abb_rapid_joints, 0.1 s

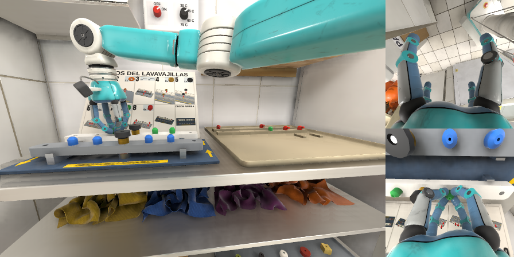R joints 94 22 -66 57 83 -98 36, 572 -71 61, 6 -7 -100, 96 29 3, 11, tips 0 -12 123, 12 0 123, 0 13 123, -12 0 123. L joints 84 101 -58 136 -64 92 -33, 296 341 126, -1 0 -100, 0 -100 0, 126, tips 0 73 123, 73 0 123, 0 -73 123, -73 0 123. Torso joints 370. Base. Head -34 12. Camera 155 -52 135, 81 -55 -20, -56 -83 0
T_ROB_R: MoveAbsJ [93.7,22.3,-65.9,57.2,82.6,-98.4,35.7], vmax, fine, tool0;
T_ROB_R: g_MoveTo 10.8;
T_ROB_R: Set_thumb [0.0,-11.7,122.6];
T_ROB_R: Set_index [11.8,0.0,122.6];
T_ROB_R: Set_middle [0.0,12.5,123.1];
T_ROB_R: Set_ring [-12.4,0.0,122.8];
T_ROB_L: MoveAbsJ [83.8,100.8,-58.2,136.4,-64.1,91.9,-32.7], vmax, fine, tool0;
T_ROB_L: g_MoveTo 126.1;
T_ROB_L: Set_thumb [0.0,72.7,123.1];
T_ROB_L: Set_index [72.8,0.0,123.1];
T_ROB_L: Set_middle [0.0,-72.8,123.1];
T_ROB_L: Set_ring [-72.8,0.0,123.1];
Set_torso [369.6];
Set_base [0.0,0.0,0.0];
Set_head [-34.3,11.6];

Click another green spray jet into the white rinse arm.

T_ROB_R: MoveAbsJ [93.3,22.3,-66.0,57.6,82.4,-98.2,35.9], vmax, fine, tool0;
T_ROB_R: g_MoveTo 0.0;
T_ROB_R: Set_thumb [0.0,0.7,115.9];
T_ROB_R: Set_index [-6.2,0.0,111.7];
T_ROB_R: Set_middle [0.0,-7.0,111.6];
T_ROB_R: Set_ring [7.4,-1.0,110.1];
Set_base [-0.3,0.0,0.0];
